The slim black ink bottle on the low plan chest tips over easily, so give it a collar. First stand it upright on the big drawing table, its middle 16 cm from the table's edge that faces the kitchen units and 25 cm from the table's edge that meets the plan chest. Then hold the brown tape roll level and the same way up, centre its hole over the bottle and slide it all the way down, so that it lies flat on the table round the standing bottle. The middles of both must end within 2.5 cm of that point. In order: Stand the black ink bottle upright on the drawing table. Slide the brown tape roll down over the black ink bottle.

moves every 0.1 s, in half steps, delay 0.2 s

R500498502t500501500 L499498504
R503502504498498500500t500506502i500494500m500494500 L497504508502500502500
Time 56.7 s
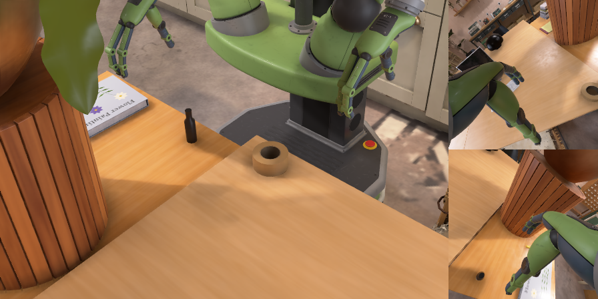C540 R450677540500600500431500428118t515472641i523610644m506610644e487598651 L557664480500600500569500572118t515527641i523390644m506390644e600597587

R507508505496492501500t500511502i500488500m500488500 L490516513503498506500
R513518508492484503500t500511504i500488500m500488500 L479534521508498513500
R521530511487474504500t500511501i500488500m500488500 L467556532513496522500
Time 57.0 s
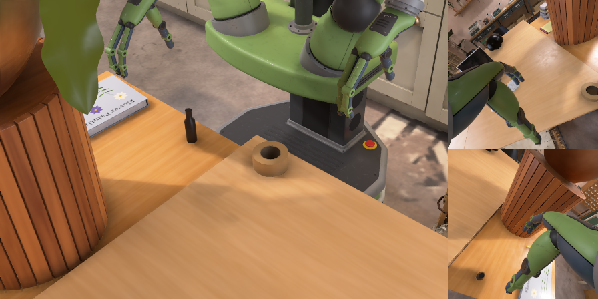C540 R450677540500600500431500428118t515475642i523608644m506609644e487598651 L557664480500600500569500572118t515527641i523390644m506390644e600597587

R526540514483466506500t500509499i500488500m500488500 L456576542516496528500
R532548516481462508500t500505498i500488500m500488500 L449590550520494533500
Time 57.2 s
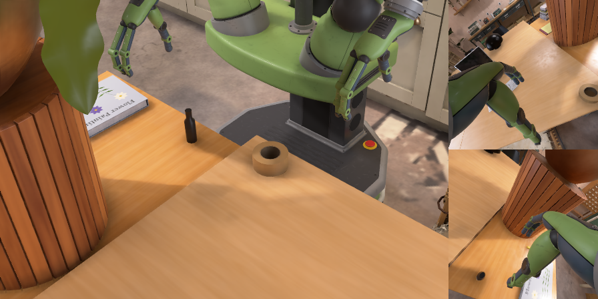C540 R451678541499600498433498426102t515483644i523599644m506599644e487598652 L556666481497600502569501572118t515527641i523390644m506390644e600597587

R532550516479460509500t500505500i500488500m500488500 L446596555521492535500
R534552517479458509500t500506501i500495500m500495500 L444600555523492537500
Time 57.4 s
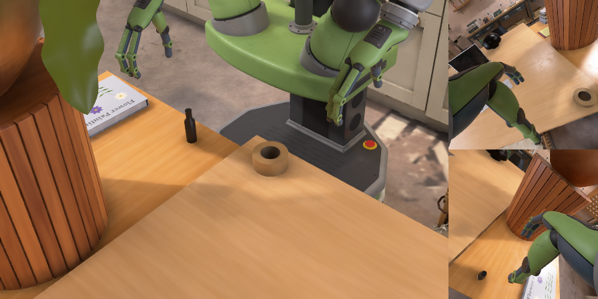C540 R453681541498600494440494420086t515490644i523591644m506592644e486597655 L552672484490599507568502573118t515527641i523390644m506390644e600597587

R534552517479458507500i500495500m500495500 L444602557523492539500
R534554517479458507500t500507499 L444602557523492539500
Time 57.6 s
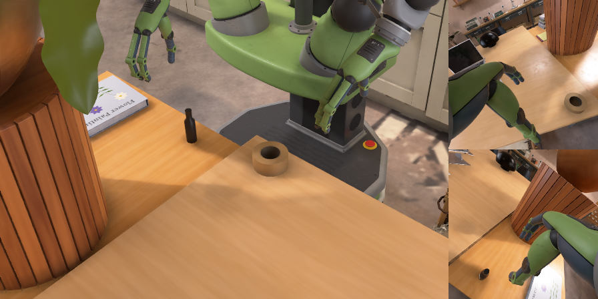C540 R455685542496599488449488415079t515490646i523583644m506584644e486596658 L547680489480597512567504575118t515527641i523390644m506390644e600597586

R534554517479458507500 L444604557523492537500
R534554517479458507500t500505501 L442602557523494537500
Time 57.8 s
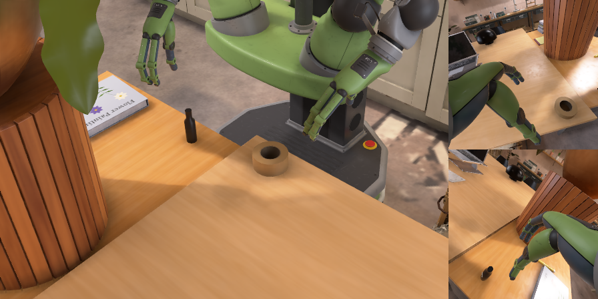C540 R457688542496599483458483411073t515494645i523581644m506582644e486596659 L543686492472595517565506576118t515528641i523390644m506390644e600598583

R532552516479458507500t500501500i500499500 L444600555521494537500
R530550516479460505500t500504501i500497499m500498499 L447594551520494535500
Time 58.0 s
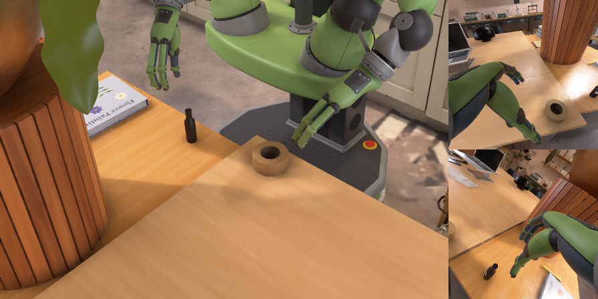C540 R461694543496597476472476407066t515498645i523578644m506579644e487596659 L537696498459588523562508578118t515528641i523390644m506390644e599598579

R524542515483466504500i500501500m500499500 L456580542516492528500
R518532513487474504500i500499500m500499500 L465560534513494522500
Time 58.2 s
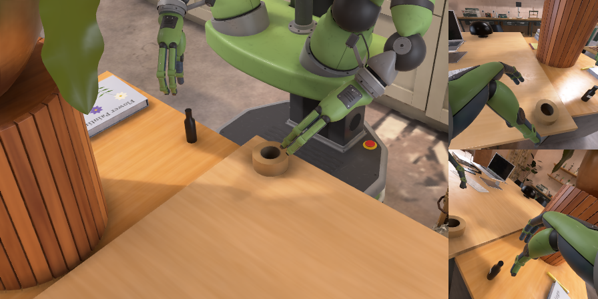C540 R464698544497595470484470406063t515500645i523578644m506579644e488596658 L531705503450582528560509580118t515528641i523390644m506390644e597600573

R513518510492484503500i500502501m500501501 L479538521508496515500
R507508505i500501500m500501500 L490518513
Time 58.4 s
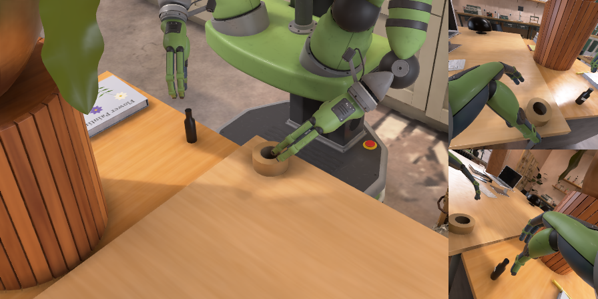C540 R466702545499593464494464407060t515502645i523577643m506578643e487597656 L527712507442575532558510581118t515528641i523390644m506390644e594602567

R503502504498496500500
hold
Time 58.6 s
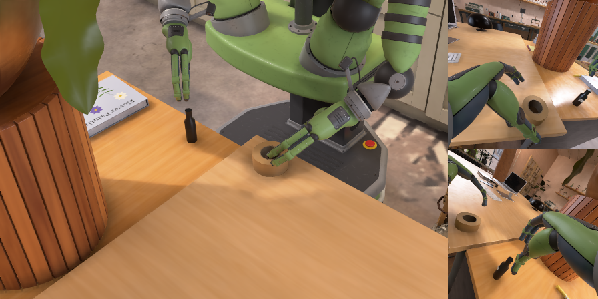C540 R467704545500592462500462408060t515503646i523577644m506578644e487597654 L524716509438571533556510582118t515528641i523390644m506390644e593604562

hold
hold
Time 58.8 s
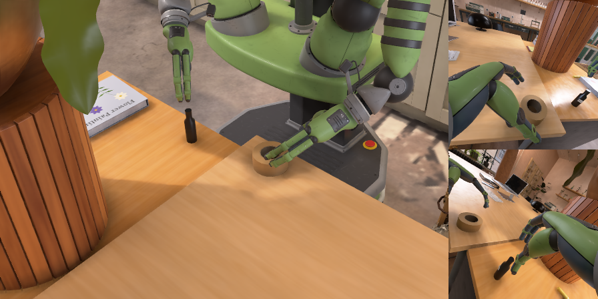C540 R468705545500592461502461408061t515503646i523578644m506579644e487597654 L524716509437570533555511583118t515528641i523390644m506390644e592604561

hold
hold
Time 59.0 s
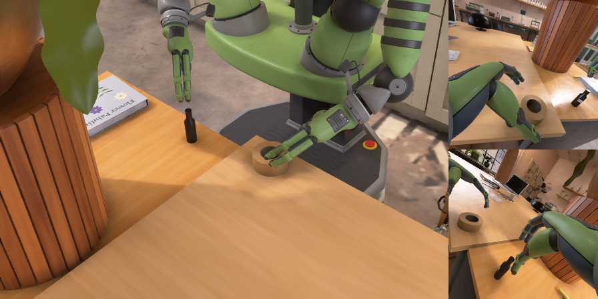C540 R468705545501592461502461408061t515503646i523579644m506579644e487597654 L524716510437570533555511583118t515528641i523390644m506390644e592604561

L499496504
hold
R499498504
hold
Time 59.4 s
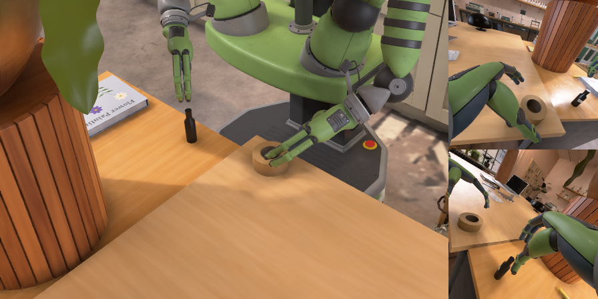C540 R468705545501592461502461408061t515503646i523579644m506579644e487597654 L524716510437570533555511583118t515528641i523390644m506390644e592604561

hold
hold
R500510502 L495504507
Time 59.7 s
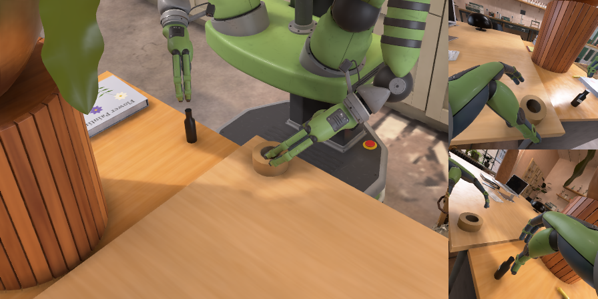C540 R468705545501592461502461408061t515503646i523579644m506579644e486597654 L524716510437570533555511583118t515528641i523390644m506390644e592604561

R502524500 L488514511
R502550500 L478528517
R504568499e533530434 L471538522
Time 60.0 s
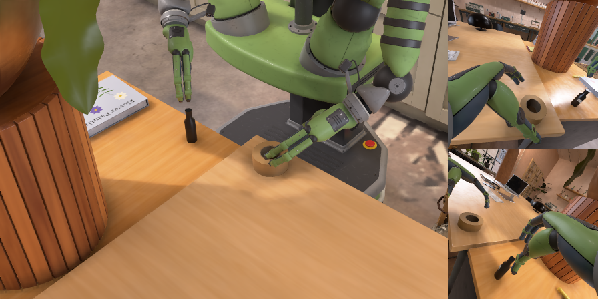C540 R468705545501592461502461408061t515503646i523579644m506579644e487597654 L524717510437570533555511583118t515528641i523390644m506390644e592604561

R502578500500502500500 L466542526
R502578500 L468542526500500498500
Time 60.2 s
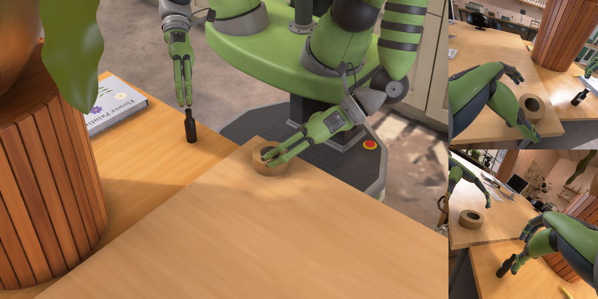C540 R468710545501592461502461408061t515503646i523579644m506579644e488598651 L522719511437570533555511583118t515528641i523390644m506390644e591605560

R500566502 L475536521
R500554502 L480530515
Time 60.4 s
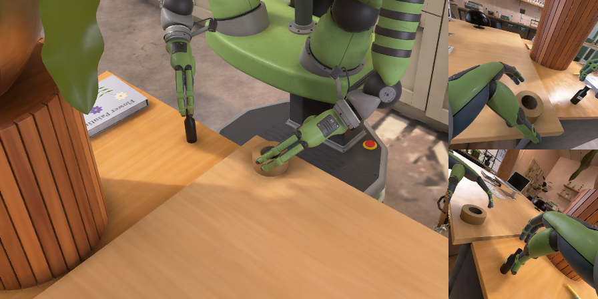C540 R468716545501592461502461408061t515503646i523579644m506579644e491601645 L519723513437570533556511582118t515528641i523390644m506390644e590606557

R500540502 L486524512500500500500
R502530502 L489520509
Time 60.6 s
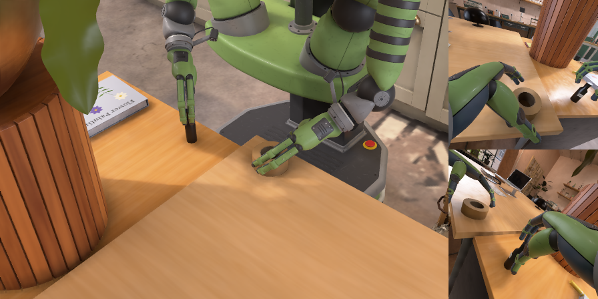C540 R468722545500592461501461408061t515503646i523579644m506579644e493604640 L517726515438571533556510582118t515528641i523390644m506390644e588607554

R500520502 L493512507
hold
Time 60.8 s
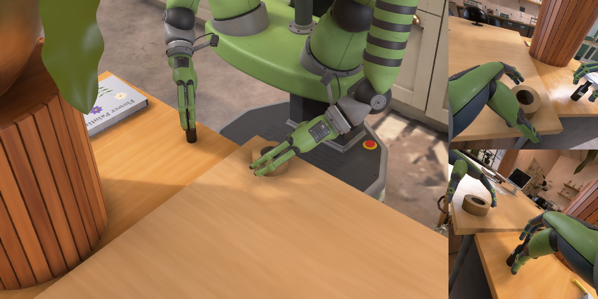C540 R468725545500592461501461408061t515503646i523579644m506579644e493606636 L516728516438571533556510583118t515528641i523390644m506390644e587609553

hold
Rt500502500i500497500m500497500 Lt500498501i500503500m500503500
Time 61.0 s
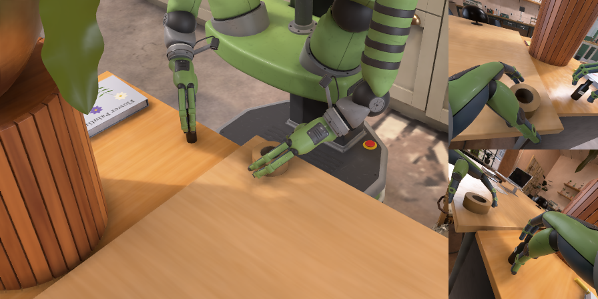C540 R468727545500592461501461408061t515503646i523579644m506579644e494608634 L515729516437570534556510582118t515528641i523390644m506390644e586609551

Rt500504500i500495500m500495500 Lt500496502i500505500m500505500
Ri500495500m500495500 Li500505500m500505500
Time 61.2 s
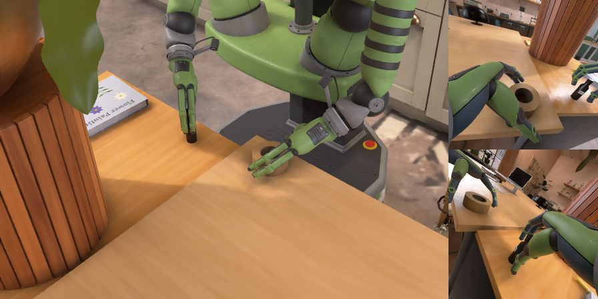C540 R468727545500592461501461408060t515503646i523578644m506579644e494608634 L515730516437570534556510583118t515527641i523390644m506390644e586610551

Rt499505500i500495500m500495500 Lt500495501i500505500m500505500
Rt499505500i500495500m500495500 Lt500495501i500505500m500505500
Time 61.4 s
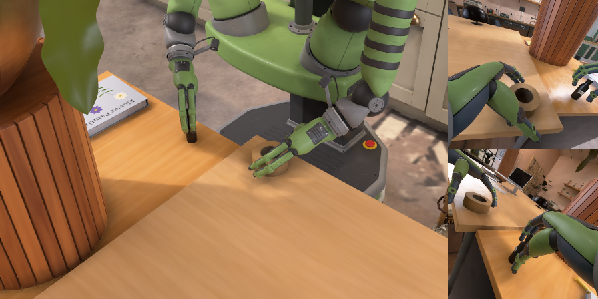C540 R468727545500592461501461408054t515506646i523575644m506575644e494608634 L515730516437570534556510583117t515525642i523394644m506394644e586610551

Rt500505500i500495500m500495500 Lt500494500i500505500m500505500
Rt500505500i500495500m500495500 Lt500493503i500505500m500505500
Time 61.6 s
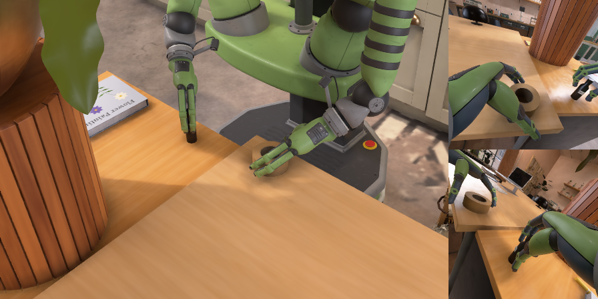C540 R468727545500592461501461408047t515509646i523572644m506572644e494608634 L515730516437570534556510582111t515522642i523397644m506397644e586610551

Rt500505500i500495500m500495500 Lt500490501i500505500m500505500
Rt500505500i500495500m500495500 Lt500491499i500505500m500505500
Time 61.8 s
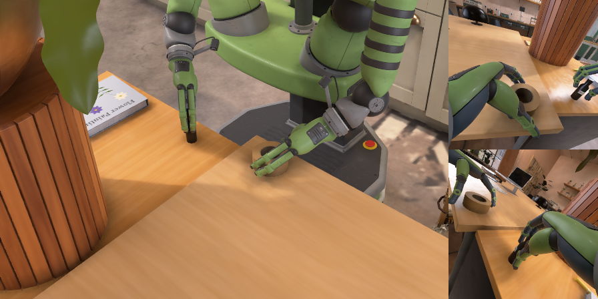C540 R468727545500592461501461408040t515513646i523568644m506568644e494608634 L515730516437570534556510582104t515519643i523400644m506400644e586610551

Rt500505500i500495500m500495500 Lt500496497i500505500m500505500
Rt500505500i500495500m500495500 Lt500500498i500505500m500505500
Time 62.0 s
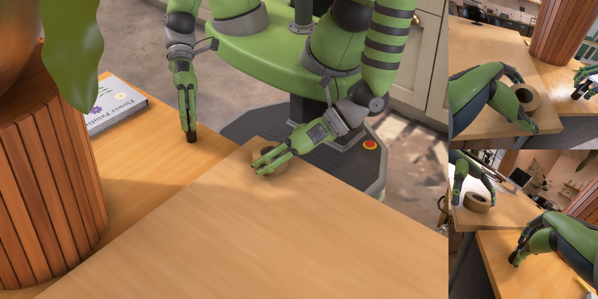C540 R468727545500592461501461408033t515517647i523565644m506565644e494608634 L515730516437570533556510583092t516510646i523404644m506403644e586610551

Rt500501500i500499500m501500500 Li500505500m500505500
Rt500506501i499497499m500499499 Lt500498497i500505500m500505500
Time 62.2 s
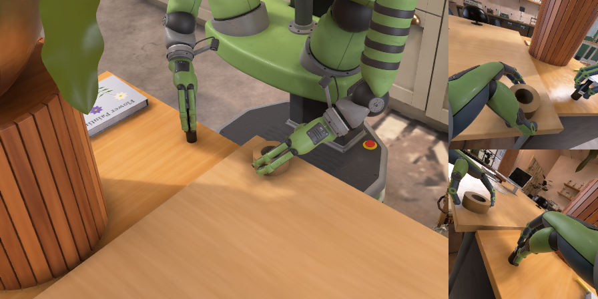C540 R468727545500592461501461408028t515520647i523563644m506562644e494608634 L515730516437570533556510583088t516509644i523407644m506406644e586610551

Rt500512500i499493497m500497498 Lt500499501i500501500m500501500
Rt500516500i499490496m499494498 Lt500492505i500506500m500503500
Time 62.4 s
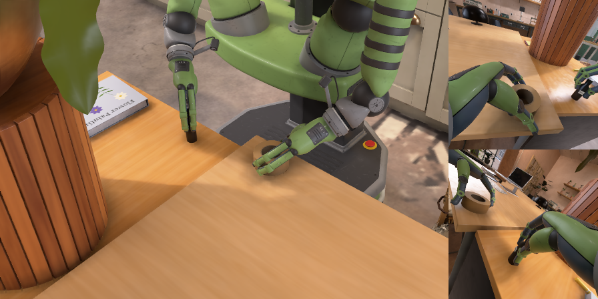C540 R468727545500592461501461408028t515520647i523563644m506563644e494608634 L515729516437570534556510582092t515514642i523408644m506407644e586610551

Lt500486506i499510500m500506499
R501496504t501515500i498489497m500493498 L500496502t500484504i499512499m500507499
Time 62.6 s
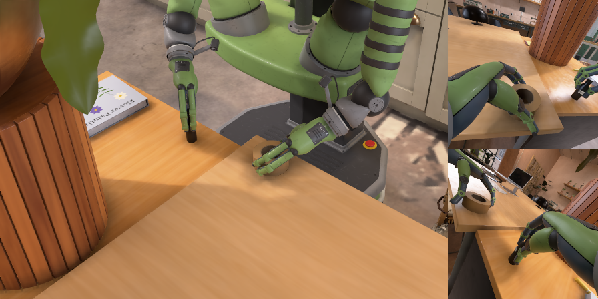C540 R468727545500592461501461408025t515523647i523562644m506563644e494608634 L515729516437570533556510583092t515514644i523408644m506407644e586609551

R502488502t502515500 L500488502m500507499
R500476502e502490516 L500478502t501489502m500507499
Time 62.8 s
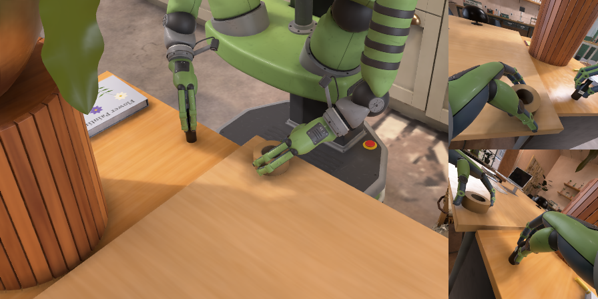C540 R468727545500592461501461408024t514523647i524561643m506562644e494608634 L515729516437570533556510583085t515508646i523409644m506408644e586610551

R500460502 L500460502i499512499
R500450502 L500450502
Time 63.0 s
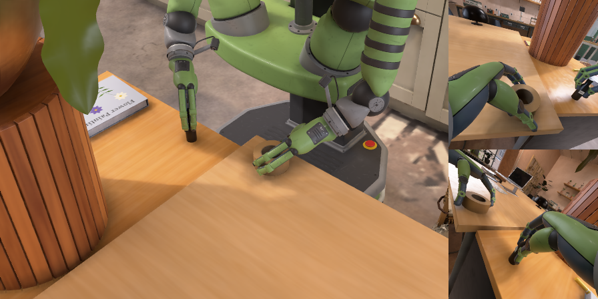C540 R468727545500592461501461408024t515523647i523561644m506562644e494608634 L515729516437571533556510582085t515508646i523409644m506408644e586609551

R499450504 L500448502
R500458502 L500458502
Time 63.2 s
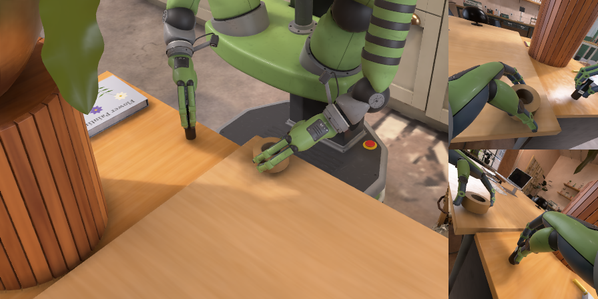C540 R468725545500592461501461408023t515524647i523561644m506562644e494606636 L515727516438570534556510583085t515509646i523409644m506408644e587608553

R500474502 L500472502
R500486502
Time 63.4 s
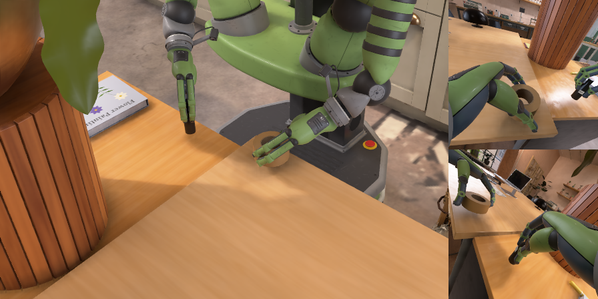C540 R468720545500592461501461408023t515524647i523561644m506562644e493604640 L515722516438571533556510583086t515509646i523409644m506408644e589606557

hold
hold
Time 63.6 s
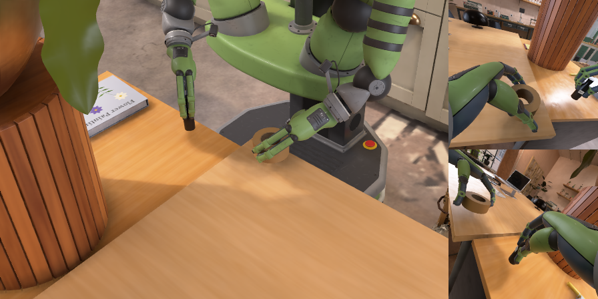C540 R468718545500592461501461408023t515524647i523561644m506562644e492603642 L515720516437570533556510583086t515509646i523409644m506408644e590605559

hold
R510498489 L506494487
R524496473 L512490467
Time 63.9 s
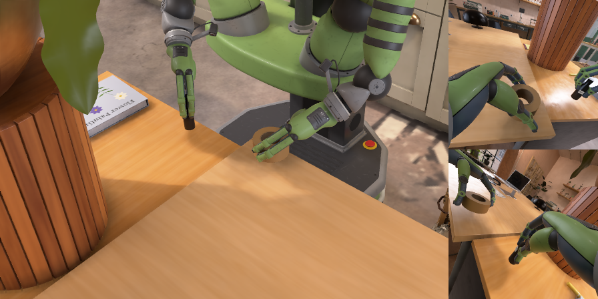C540 R468717545500592461501461408023t515524647i523561644m506562644e492603643 L515719516438570534556510582086t515509646i523409644m506408644e590605560

R544496443e536518471 L523484434
R561494421e548526462 L531480407
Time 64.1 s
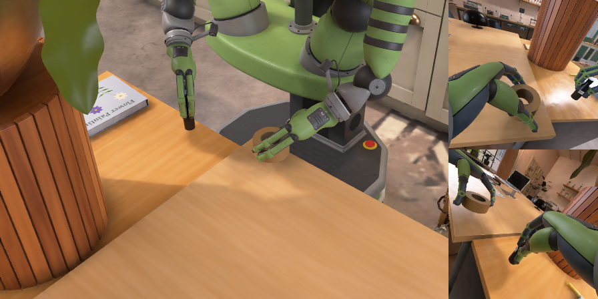C540 R469717544500592461501461408023t515524647i523561644m506562644e492603643 L515719515438571533556510582086t515509646i523409644m506408644e590605560

R576494401e555534453 L538476384
R585494392e555538451 L542474370
